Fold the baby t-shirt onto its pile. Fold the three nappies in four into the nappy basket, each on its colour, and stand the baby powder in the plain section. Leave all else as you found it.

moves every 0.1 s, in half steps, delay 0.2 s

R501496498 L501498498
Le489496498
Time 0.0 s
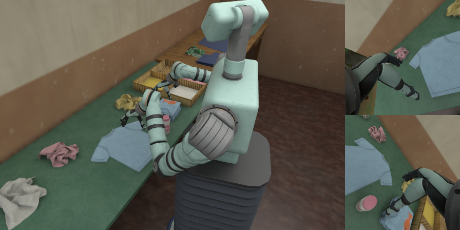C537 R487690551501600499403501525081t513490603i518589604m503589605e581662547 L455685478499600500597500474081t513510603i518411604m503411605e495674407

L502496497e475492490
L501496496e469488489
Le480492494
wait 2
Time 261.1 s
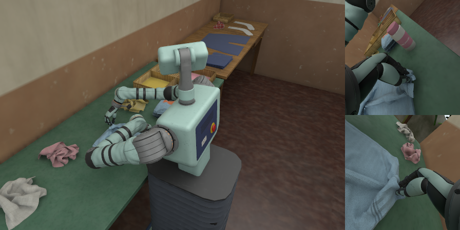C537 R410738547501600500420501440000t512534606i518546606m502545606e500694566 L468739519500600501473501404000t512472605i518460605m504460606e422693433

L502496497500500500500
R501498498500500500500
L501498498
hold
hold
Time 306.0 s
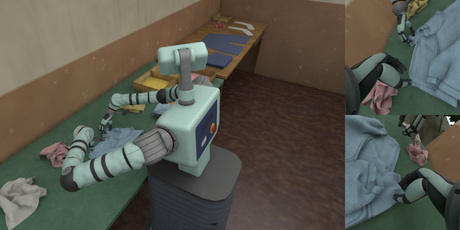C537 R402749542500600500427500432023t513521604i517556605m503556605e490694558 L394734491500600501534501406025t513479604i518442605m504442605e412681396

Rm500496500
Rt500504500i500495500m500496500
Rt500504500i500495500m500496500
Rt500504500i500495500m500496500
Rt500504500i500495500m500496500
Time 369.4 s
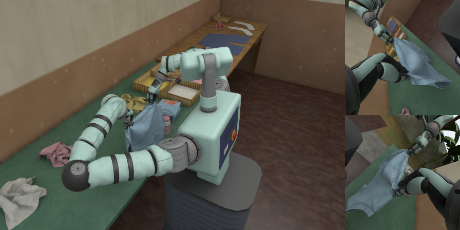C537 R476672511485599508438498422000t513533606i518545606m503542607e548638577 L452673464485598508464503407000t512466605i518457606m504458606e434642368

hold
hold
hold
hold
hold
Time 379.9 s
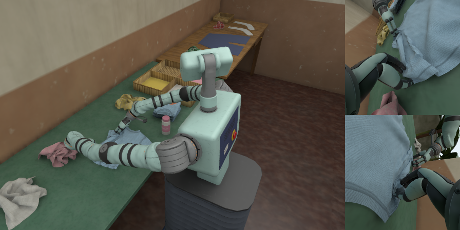C537 R422747540457587524442493419015t513528604i517556605m504554605e523690560 L389748497484598509464503407030t513482604i518439605m503440605e440682430

R508458496497500493500 L508458491
R509448494495500489500t500497500i501499500 L512450489501498498500
R513448492493500485500t500491500i501504500m500506500 L516452484499500497500
R517456490489500480500t500491500i500505500m500507500 L520456485499502494500
R516462487486500478500 L527462482497502493500
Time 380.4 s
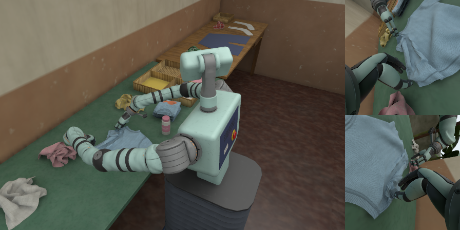C537 R424738539463590521441494419016t513526604i518556605m504554605e523685563 L390739496484598508464502407030t513482604i518439605m503440605e436682420

R516466484487500477500 L535468478497502493500e487488459
R518472481488500475500 L541472472497502493500
R520476477485500475500 L548474465497504493500
R519482479487500479500 L546480468497504493500
R516490484491500484500 L535488478
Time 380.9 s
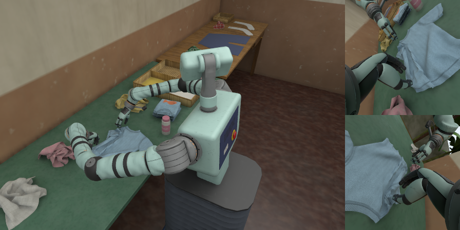C537 R429730535483598510440498420029t513519604i517561605m504561605e520677565 L399730490489599506463502407030t513482604i518439605m503440605e432679407

R510494490 L521494487498502496500
R503496495499500497500
hold
L501498498
hold
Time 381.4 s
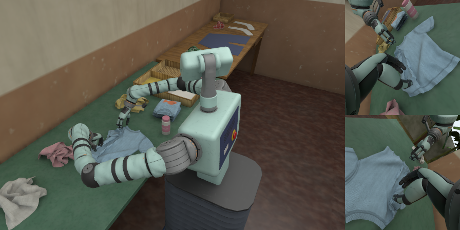C537 R432729532493600505440499420030t513518604i517561605m504561605e519675564 L405729486492600505461501408030t513482604i518439605m503440605e431679399

hold
R516496491501498503500i500499500m500499500 L509496497502500504500t500499500
R530498484503498507500e521496515 L515498496504500508500t500495499i500503499m500502499
R541498475506498509500 L522500493505500511500t500499500i500501500m500501500
R549498468507496512500t500501500 L527498492505502513500
R551500467508496513500 L530500489507502515500
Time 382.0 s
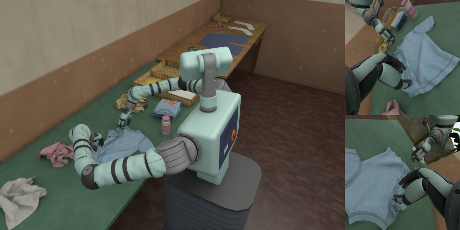C537 R435729530490599506441499419029t513518604i517560605m504560605e521674566 L406729485490599506461502408029t513481604i518440605m503440605e432680397

R553504468508496513500 L530502489508502513500
R550504469508496513500 L530502489508502513500
R550502469507496512500 L531502490507502515500
R550502469507496512500 L532504488507502515500
R548504469508496513500 L532506488507502515500
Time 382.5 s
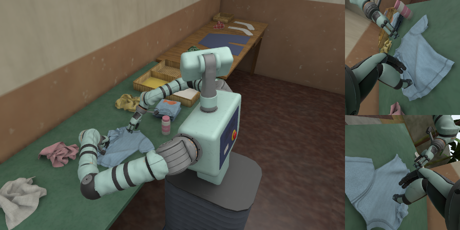C537 R448729522478597513444498417028t513519604i517560605m504560605e532675571 L414730483477596513459502409028t513481604i518440605m503441605e433682388

R548506469509496516500 L531508487509502516500
R549510471512494518500 L532512488509502518500
R550516473514494519500 L535516488510502521500
R550520473514496522500 L536518486511502522500
R548526472514496522500 L536522486513502523500
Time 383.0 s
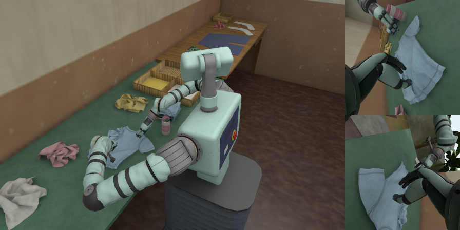C537 R461731514464591520447498415028t513519604i517560605m504560605e543681573 L421732481462590520458502409028t513481604i518440605m503441605e437686379

R544528474514496522500 L537524489513502523500
R535524480512498518500 L530520491509500518500
R525516485508498513500 L521514495505500513500
R512508493 L509506497
R504502498502500501500 L504500498
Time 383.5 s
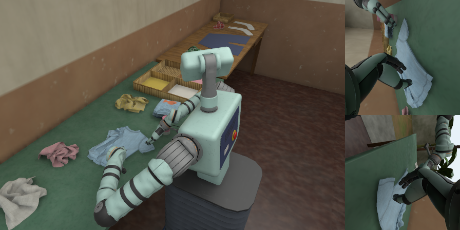C537 R472738508446579529451498413028t513519604i517560605m504560605e557695568 L430738478445578530456503410028t513481604i518440605m503441605e447698372

L501498498502500501500
L501498498
R501496498
R501498498 L503500499
R500512500 L500514500
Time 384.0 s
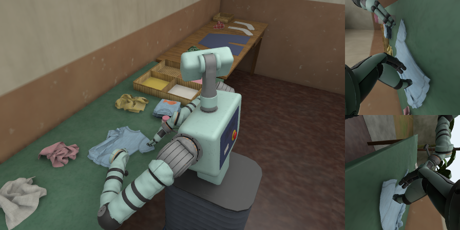C537 R473739508444577530451499413028t513519604i517560605m504560605e560697566 L431739478443576531456503410028t513481604i518440605m503441605e449700371

R499528502 L499526502
R499532502 L501532503498502499500
R499528502502502501500 L502530501
R500516500 L503518499
L503504499
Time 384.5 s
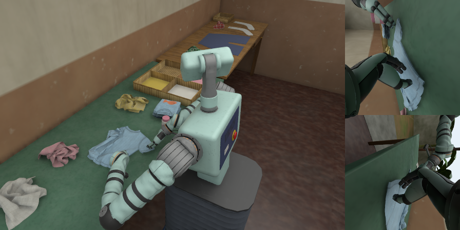C537 R473744508444577530451499413028t513519604i517560605m504560605e560699565 L431745478443576531455503411028t513481604i518440605m503441605e450702372

hold
R500496500
hold
R500500500 L501498498
L501500498
